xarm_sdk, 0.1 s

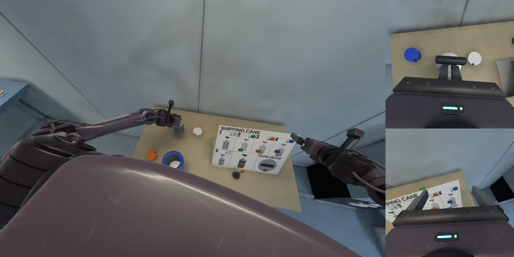R 513 -337 375, 77 0 -64, 0 -100 0, 110. L 515 296 181, 57 -1 -82, -3 -100 0, 7. Base. Camera 118 25 862, 47 19 -86, 37 -93 0
right.set_servo_cartesian([513.2, -337.5, 375.3, -179.9, -50.1, 0.0])
right.set_gripper_position(850)
left.set_servo_cartesian([514.6, 295.9, 180.9, -179.8, -34.8, -1.6])
left.set_gripper_position(56)
base.move(0.0, 0.0, 0.0)

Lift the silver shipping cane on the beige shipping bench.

right.set_servo_cartesian([513.3, -337.8, 374.9, -179.8, -50.1, -0.1])
left.set_servo_cartesian([525.1, 290.9, 180.9, -179.9, -35.0, -9.3])
left.set_gripper_position(0)
